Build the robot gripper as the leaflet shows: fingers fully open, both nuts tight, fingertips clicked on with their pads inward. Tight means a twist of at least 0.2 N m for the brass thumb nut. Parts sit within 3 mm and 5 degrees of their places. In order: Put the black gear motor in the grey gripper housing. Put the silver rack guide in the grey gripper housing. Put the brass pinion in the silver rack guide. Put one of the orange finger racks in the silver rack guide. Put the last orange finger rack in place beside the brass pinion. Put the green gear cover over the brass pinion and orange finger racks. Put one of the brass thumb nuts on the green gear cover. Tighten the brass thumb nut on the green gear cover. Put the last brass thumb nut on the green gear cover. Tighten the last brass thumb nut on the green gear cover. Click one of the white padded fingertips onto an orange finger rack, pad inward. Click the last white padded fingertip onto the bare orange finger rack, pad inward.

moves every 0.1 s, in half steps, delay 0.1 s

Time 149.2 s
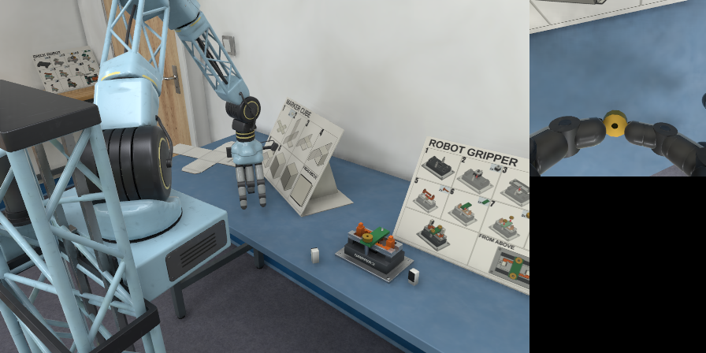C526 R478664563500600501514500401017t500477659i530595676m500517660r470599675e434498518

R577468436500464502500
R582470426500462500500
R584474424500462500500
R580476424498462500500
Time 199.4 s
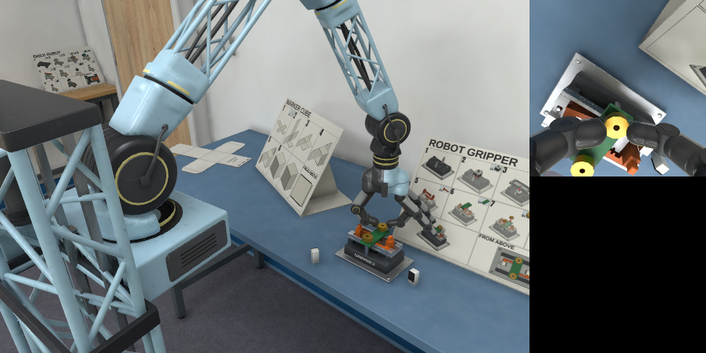C526 R567657486502600500595498468018t500477657i530619661m500518660r470619661e507488473

R500500498498604500500i500496503m500493497r500495503
R500500500500608500500t500505498i500497503m500492497r500499501
R498500500500608500500t500506497i500497503m500491496r500497502
R498500498500608500500i500497502m500490495r500497502
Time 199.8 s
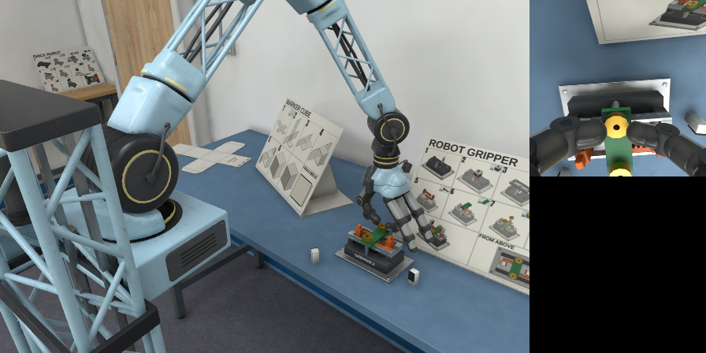C526 R567657486501600498550498414017t500477658i530615665m500518660r470615665e502491484

R498500498498608500500t500507497i500499501m500489495r500498501
R498500498498606500500t500508496r500497502
R498500500498604500500i500498501m500488494r500497502
R498502500500602500500t500509495i500501499m500487493r500496503
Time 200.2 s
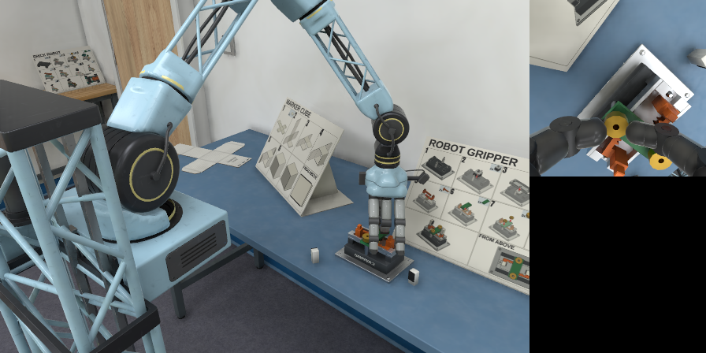C526 R566656486499600498475498403017t500477658i530614666m500518660r470613666e496496495

R498502500500602500500
R498502500500602500500t500510495i500498501m500486492r500497502
R498502500498600500500
R498502500498594500500t500511494i500495503m500484491r500497501
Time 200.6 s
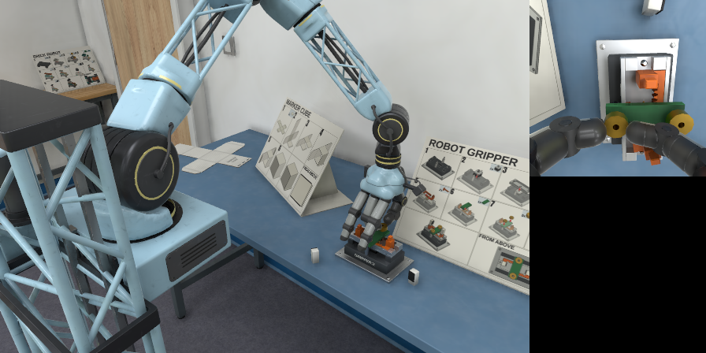C526 R566656486498600499416498446018t500477658i530614666m500518661r470609669e491502504

R498502500500588500500t500512494i500495503m500484491r500497502
R500502500500574500500i500494503m500483491r500497502
R500502498500554502500t500513493i500494503m500482490r500497502
R498502500500532502500
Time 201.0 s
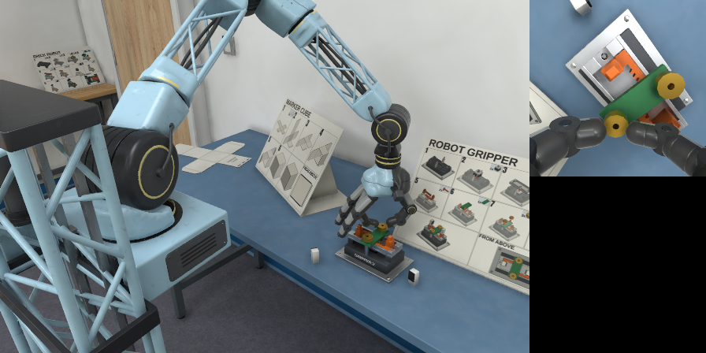C526 R566656486498600500400498505018t500477659i530607670m500518660r470606671e488507510

R498502498500514500500t500514492i500497502m500481489r500497501
hold
Ri500497502m500480488r500497501
Ri500497502r500498501
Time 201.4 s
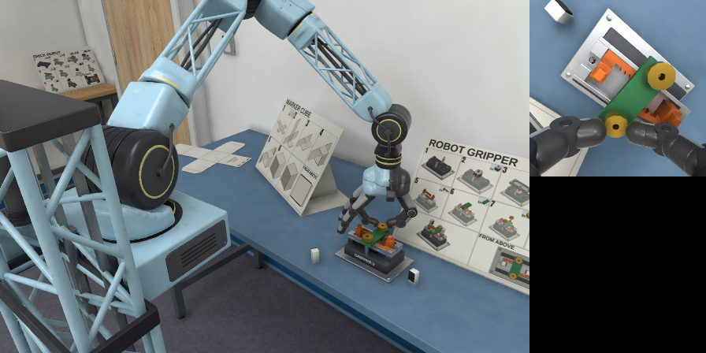C526 R566656486498600501402498520017t500477659i530602672m500518660r470602673e487508512

Rt500507496i500499500m500490495r500499500
Rt500499500i500502499m500499500r500501500
R498500498500488500500m500501500
R498496498500474500500t500499500i500502499
R498496498500452500500t500499500m500502500
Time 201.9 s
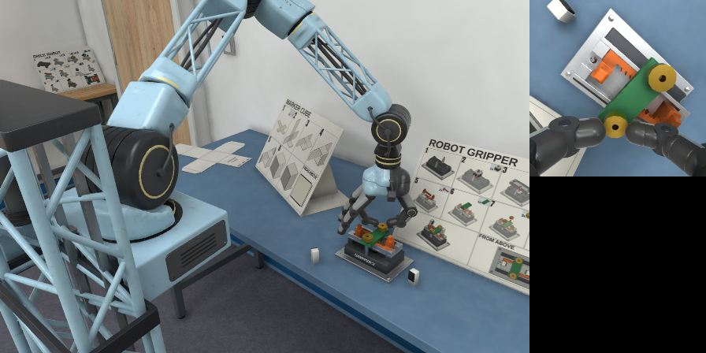C526 R566656486498600500401498514018t500476659i530603672m500518660r470602673e487508511

R500496500500432500500t500498500m500503500e509482483
R500498500500416500500t500495500m500504500
R502500498500406500500t500496500i500503498m500504500r500503498
R500502498500406500500t500499500i500512493m500503500r500513492
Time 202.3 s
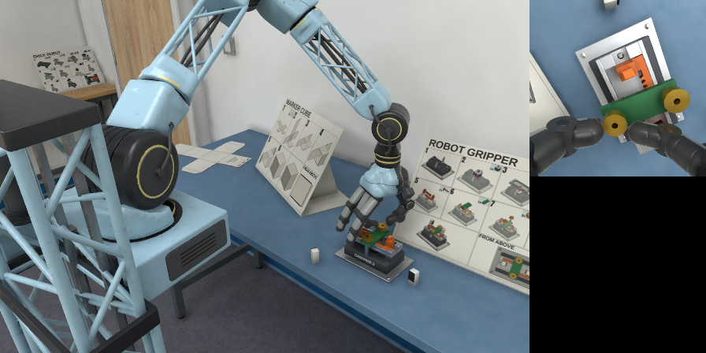C526 R566656486498600499407498464024t500474659i530603672m500521661r470602673e489504507

R500500500500410500500i500515490r500516489
R500500502500420500500t500502499i500515490r500516489
R502502500500438500500i500511491r500512491
R502506498500460500500i500508494r500508494
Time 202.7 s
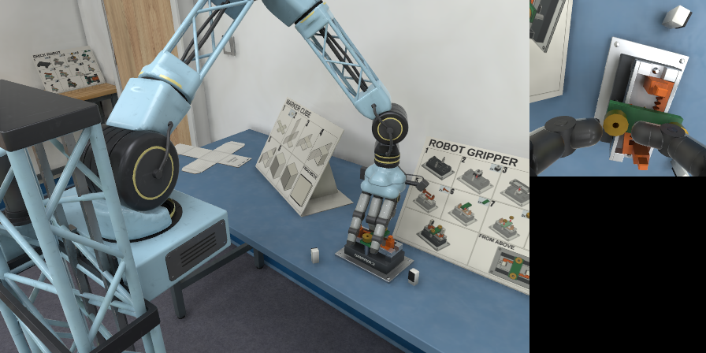C526 R566656486499600498445498416026t500473658i530619662m500523661r470618662e493499500

R502504500500482500500t500501500
R500500502
Ri500501499r500501499
hold
Rt500503500m500496499
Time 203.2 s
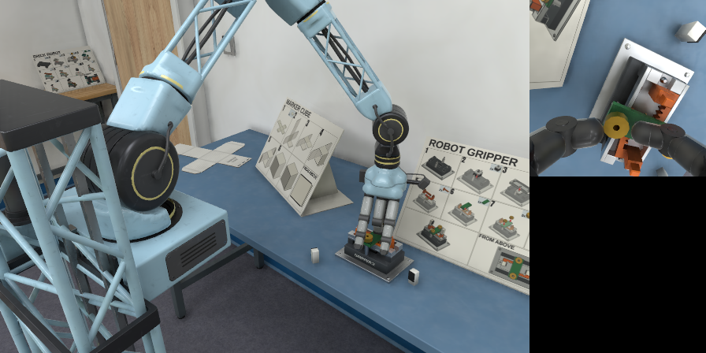C526 R566657486499600498456498410025t500474658i530624657m500523661r470624658e495498498

Rt500505500m500494499
hold
Rt500501500m500495500
R498500498500502500500t500500499m500497499r500501499
R498500498t500502498i500497503m500495497r500499500
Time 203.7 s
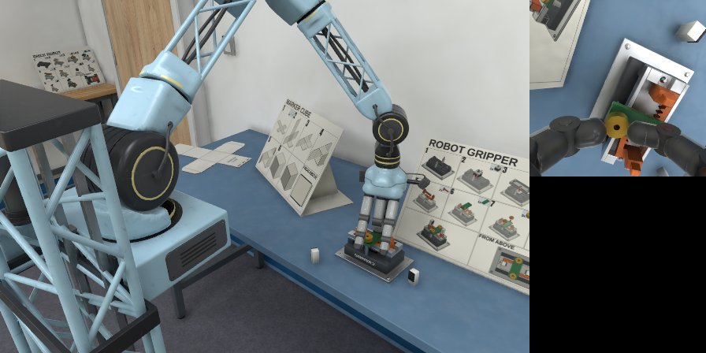C526 R566657486499600498456498410019t500477658i530625657m500519660r470623658e495498498

R500500498500508500500t500504498i500495504m500495497r500498501
R500500500500522500500m500496498r500499501
R500500500500540500500m500495498r500501499
R500502500500562500500t500505498i500496503r500502498
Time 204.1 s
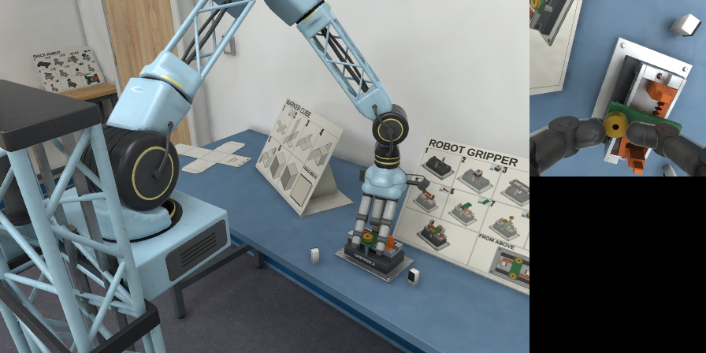C526 R566657486499600498446498416018t500476658i530620661m500518660r470618663e494498499

R500502500500580500500i500495504m500493497r500499500
R500500500500590500500t500506498i500495504r500497502
R500500500500594500500t500506497i500496503m500492496r500494504
R500500500500592500500t500507497i500496502m500491496r500494504
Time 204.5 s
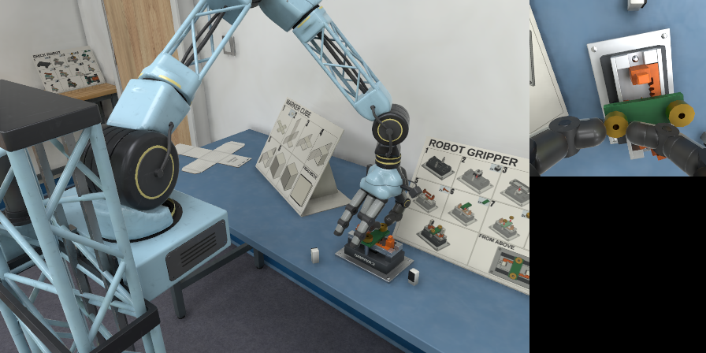C526 R566657486498600499409498459018t500477658i530615665m500518660r470618663e491502505

R498500502500584500500t500507496i500497502m500490495r500494504e479530534
R498500502500566500500t500508496i500497502m500488494r500496503
R498500500500548502500
R498500498500526502500t500509495i500497502m500487493r500497502
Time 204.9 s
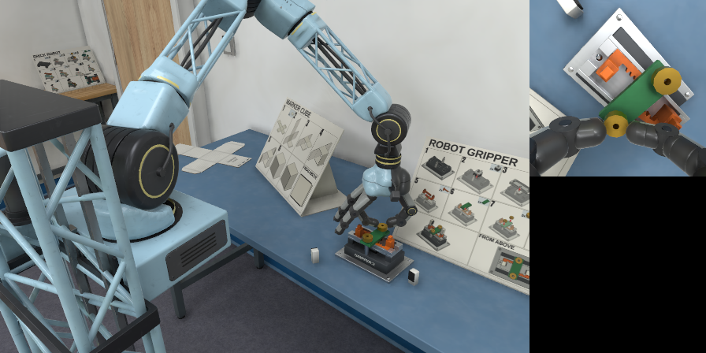C526 R566656487498600501401498512017t500477658i530611667m500518660r470611667e487508511

hold
Rt500510495i500497502m500486493r500497502
hold
Rt500508496m500489494r500498501
Rt500503499i500501500m500496498r500501500
Rt500499500i500502499m500501500r500501499
Ri500501499
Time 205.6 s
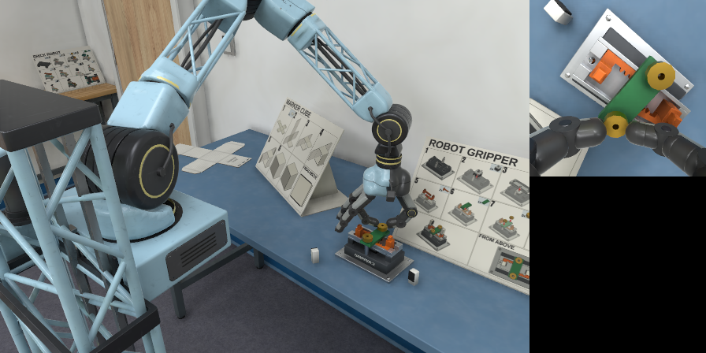C526 R566656486497600501402497520017t500477658i530609669m500517660r470609669e487509512

R500498498t500498500m500502500
R500496500m500502500
R502492502t500497500i500503498m500505500r500504498
R500484502t500497500i500509494m500506500r500509494
R500478502i500511492r500511492
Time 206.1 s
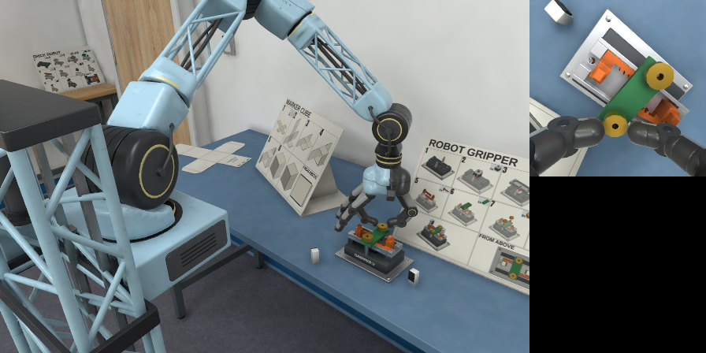C526 R566656486497600501402497520021t500475658i530609668m500520660r470609668e487508512

R500476500t500499500i500511492r500511492
R498478500i500508494r500508494
R488482497500496500500i500505496r500505496
R472486496500494498500i500502498
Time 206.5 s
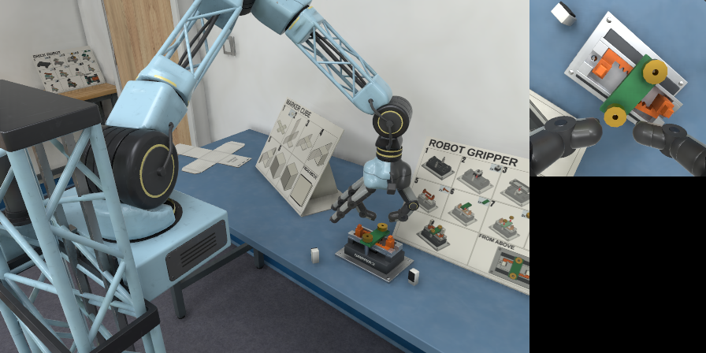C526 R566651487497600501402497520028t500473658i530622659m500525660r470623659e485506511

R450494492500488498500
R431502491500484498500i500502498r500502498
R411510489498480500500i500504496r500503497
R396514490498478500500
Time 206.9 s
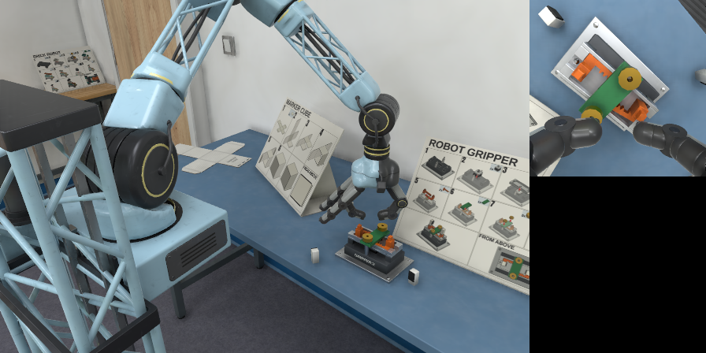C526 R557650485499600501401498512028t500473658i530621660m500525660r470622659e479499509

R397516488500478500500
R405516487500478500500i500503497e467468485
R421518488500480500500e475478488
R431522491498482500500r500504496
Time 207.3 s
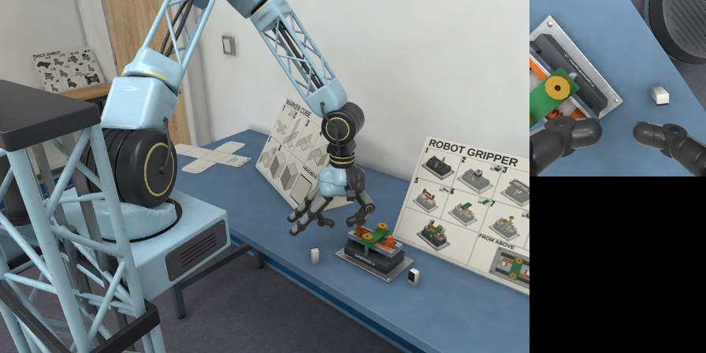C526 R536653483499600500400499496028t500473658i530622660m500525660r470622659e471491506

R444520492500486500500
R456518495500488500500i500503497
R470518498500492500500
R482516499500494500500
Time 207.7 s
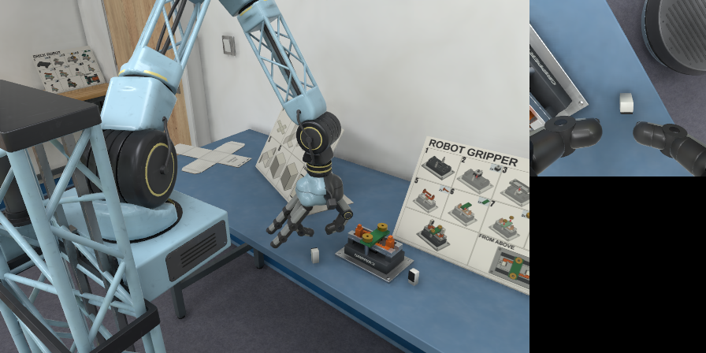C526 R524657481500600500401500485028t500473658i530621661m500525660r470622659e469488503

R492510499i500503497
hold
Ri500503497
Ri500503497
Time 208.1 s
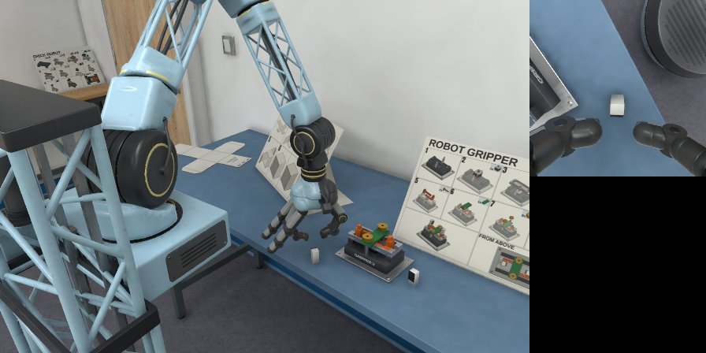C526 R522659481500600500402500482028t500473658i530619662m500525660r470622659e470489503

R500502498i500503497
R500518500i500503497
R498534500
R500540500
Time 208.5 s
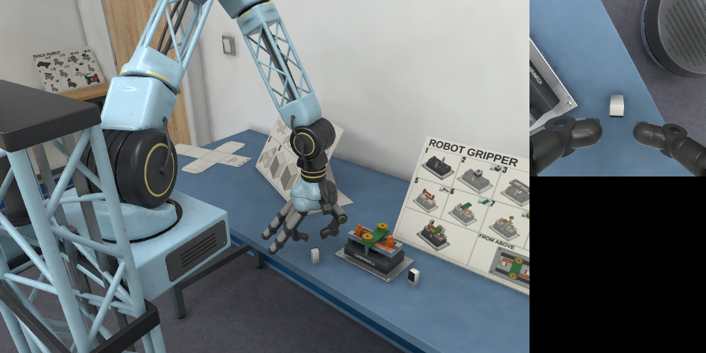C526 R521661481500600500402500482028t500473658i530617664m500525660r470622659e471490504

R498536498
R498528498
R500520498i500506495
R500510500
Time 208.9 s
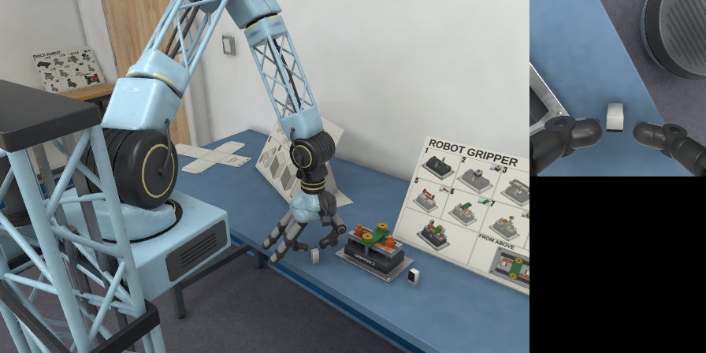C526 R521668481500600500402500482028t500473658i530616665m500525660r470622659e477495506

R498506500
Ri500505496
Ri500505496
Ri500505496
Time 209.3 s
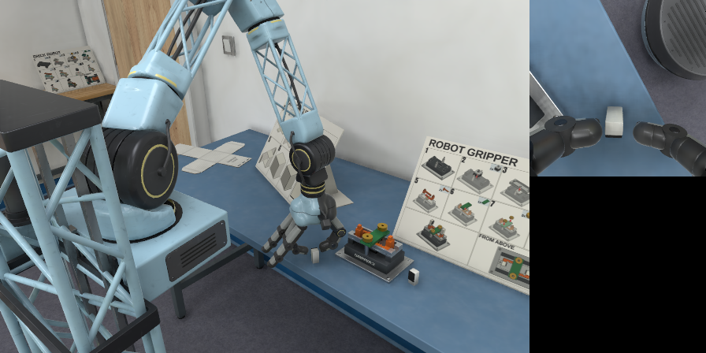C526 R521670481500600500402500482028t500473658i530619662m500525660r470622659e478496507

Ri500504496
Rt500502500i500503497m500498500r500502498
Rt500505500m500495500
Rm500495500
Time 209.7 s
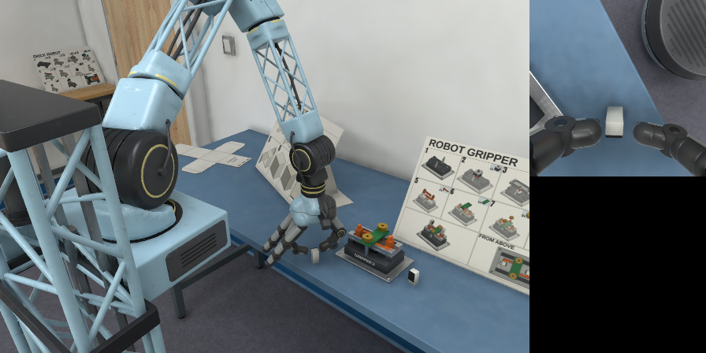C526 R521670481500600500402500482028t500473658i530623658m500525660r470622659e478496507

Rt500504500m500495500r500503497
Rt500503500m500495500
Rt500503500m500495500
Rt500503500m500495500
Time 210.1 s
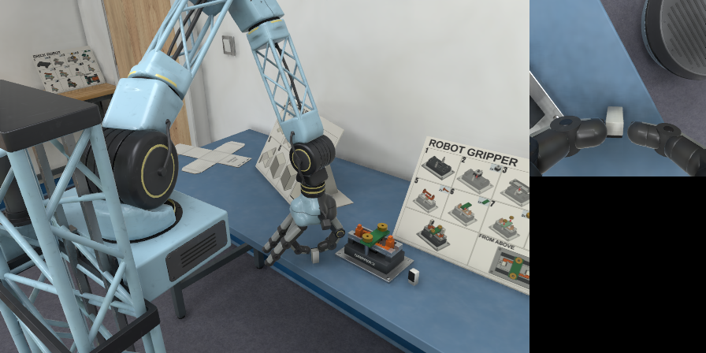C526 R521670481500600500402500482018t500478658i530624657m500519660r470621661e478496507

Rt500504500m500495500
Rt500504499m500495499
Rt500501498i500499501m500496498
R500500500t500502497i500496504m500495496r500502498
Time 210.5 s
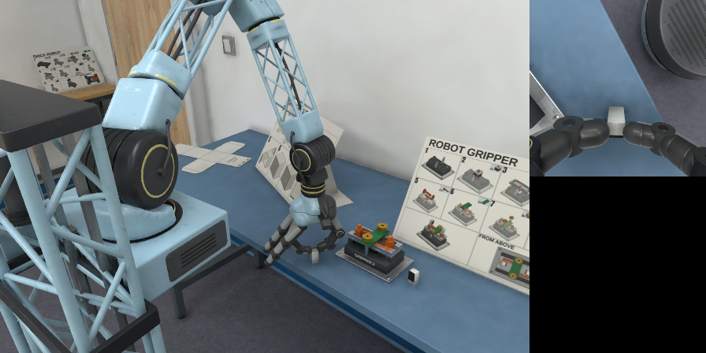C526 R521670481500600500402500482011t500480659i530624657m500515661r470620661e478496507

R500494500t500503498i500494505m500493497r500500499
R500488500i500494505m500494498r500499500
R500480500t500505498i500497503m500494498
R500476500i500495504m500493497r500501499
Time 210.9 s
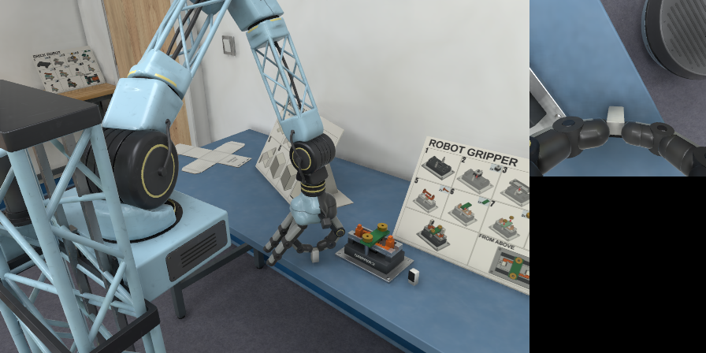C526 R521669481500600500402500482010t500480658i530619662m500514660r470617664e477495506

R502472500
R502472500t500506497m500491495r500502498
R500480500t500507497i500497502m500490495r500502499
Ri500497502r500502499
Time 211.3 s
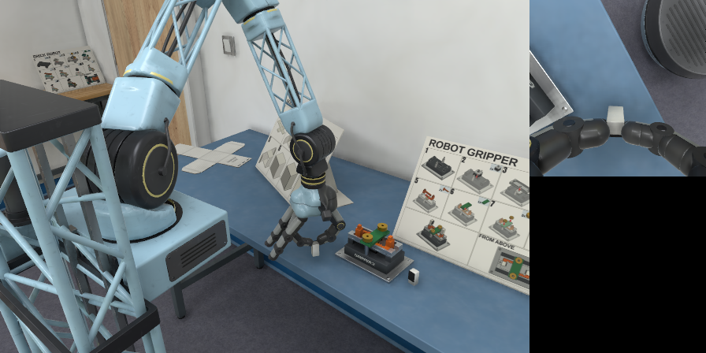C526 R521663481500600500402500482010t500480658i530615665m500514660r470613666e474491504

R500500500t500508496i500496503m500489494r500502498
Ri500495503m500488493r500499500
R502498500t500509495i500495503m500487492
R504486498m500486492r500501499
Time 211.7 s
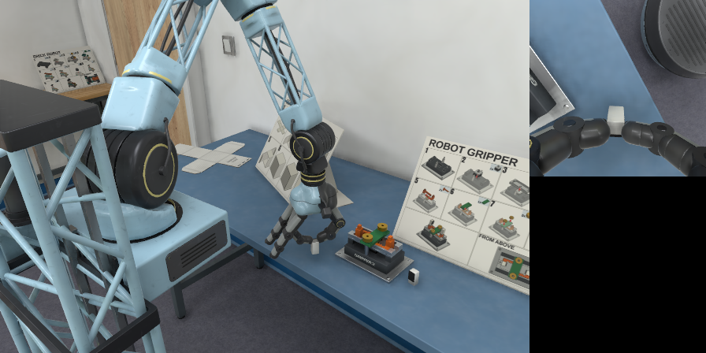C526 R521662481500600500402500482010t500480659i530611668m500514661r470611668e473490504

R510472499498496500500t500510495i500495503m500485492r500503498
R524458498498490500500i500494503m500484491r500503498
R542452497500484500500e485484491
R563446495500476500500t500511494i500494503m500483490r500501499e495484486
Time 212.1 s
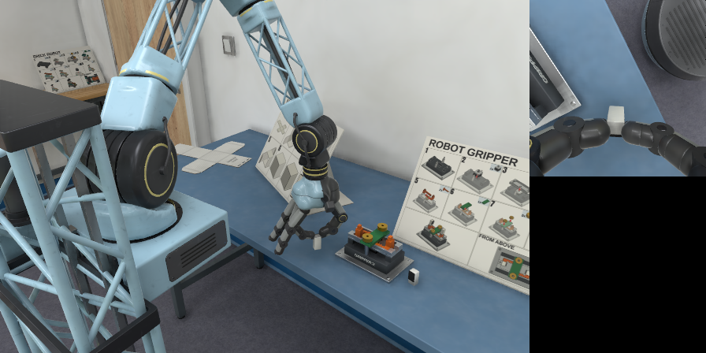C526 R524657481500600500402500479010t500480659i530605671m500514661r470608670e470488502

R577444490500470500500t500512493i500494503e507486483
R589448487500466500500e524492480
R596458483498466500500i500495502r500502499e537500483
R596474481498468500500e549508486
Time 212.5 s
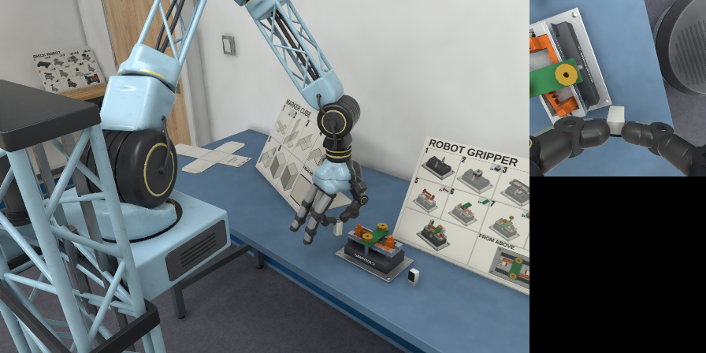C526 R539646479500600500408500460010t500480659i530598675m500513661r470605672e471485498

R588488481500470500500e555514488
R578498482500474498500
R566504483500480498500
R551506486500484498500
